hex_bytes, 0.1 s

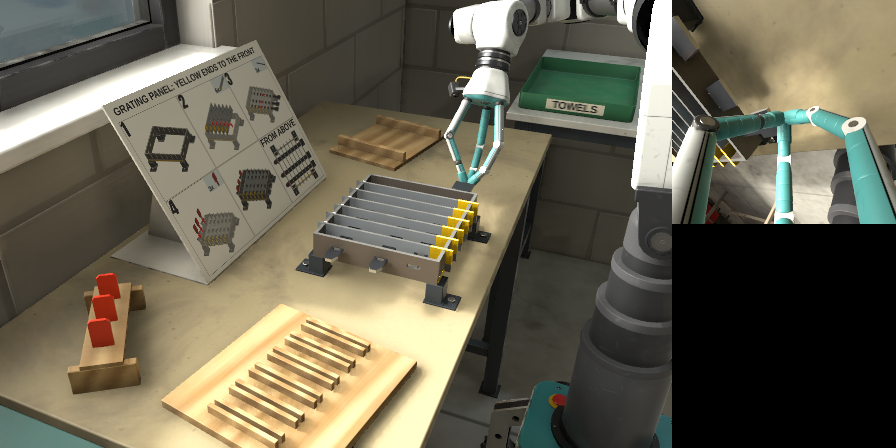R 242 511 1063, -20 87 -46, 97 25 5, 0, tips 0 -4 199, 4 2 200, -3 2 199. Base. Camera 569, 0 49 87, 100 0 0

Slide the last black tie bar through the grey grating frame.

7E07F1814800800800D05800800800800800800800800800800800800
